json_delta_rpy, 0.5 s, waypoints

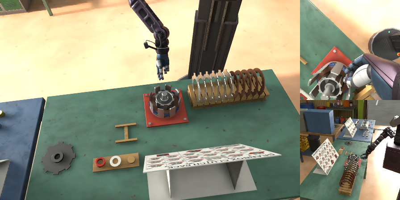R 468 -251 118, 88 26 -40, -37 -16 -91, 6, tips 13 30 104, 20 49 105, 6 49 105, -8 34 52, -18 33 46. Base. Camera 1153 -118 912, -56 -17 -81, -20 98 -6

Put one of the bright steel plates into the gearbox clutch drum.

{"arm": {"position": {"x": -2.1, "y": -0.1, "z": 10.0}, "rotation": {"roll": -1.0, "pitch": 2.9, "yaw": 0.0}, "thumb": {"thumb_x": -0.1, "thumb_y": 0.7, "thumb_z": 0.2}, "index": {"index_x": 0.2, "index_y": 0.5, "index_z": 1.2}, "middle": {"middle_x": 0.6, "middle_y": 0.3, "middle_z": -0.3}, "ring": {"ring_x": 0.0, "ring_y": -0.2, "ring_z": 3.3}, "little": {"little_x": 0.9, "little_y": -1.0, "little_z": 3.8}}, "base": {"forward": -0.1, "left": 0.7, "turn_left": 0.0}}
